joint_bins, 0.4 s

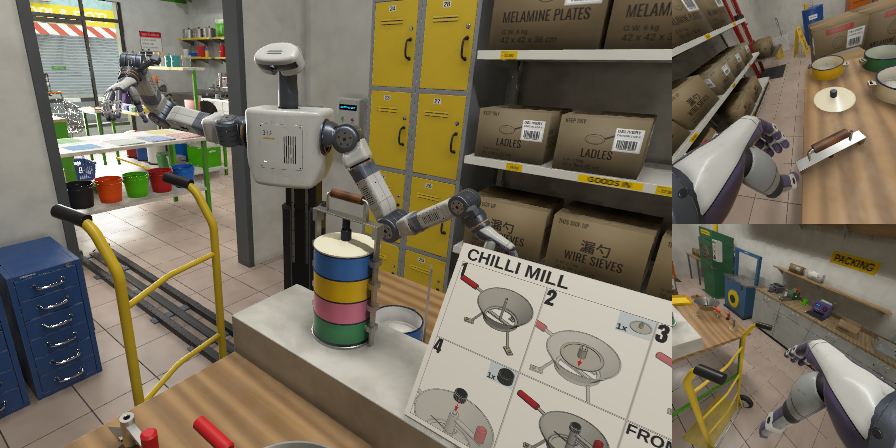R joints 72 106 -31 119 114 -70 31, 384 -384 482, 20 36 -91, 98 -4 20, 96, tips 15 -12 123, 21 106 124, 4 106 125, -13 107 122, -28 104 102. L joints 5 30 53 96 3 -81 44, 364 735 107, 33 3 -94, 0 -100 -3, 39, tips 15 -20 125, 21 -74 126, 4 -74 126, -12 -73 121, -28 -76 109. Torso joints 730. Base. Camera 1512 574 638, -91 -24 -34, -27 96 2

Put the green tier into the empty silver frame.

128 128 128 128 128 128 128 255 128 128 128 128 128 128 128 128 128 128 128 128 128 128 128 108 92 177 150 180 168 112 103 128 128 128 128 128 128 128 128 128 128 128 128 128 128 128 128 128 128 128
